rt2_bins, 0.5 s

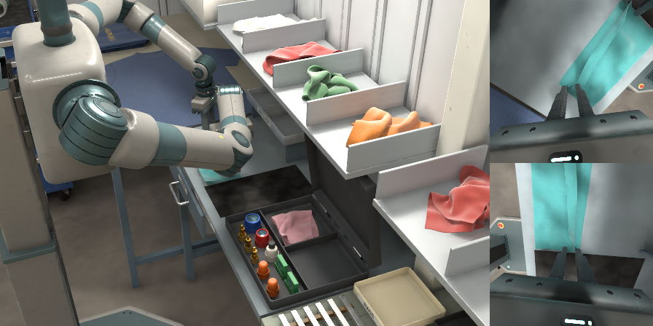R 511 231 36, -1 -3 -100, 100 -7 0, 22. L 503 448 35, 3 -2 -100, -71 -71 0, 22. Base. Camera 7 -1286 1191, 28 77 -58, 94 -35 -2

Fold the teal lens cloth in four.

0 126 118 149 145 119 90 212 127 131 145 127 124 162 212 128 128 128
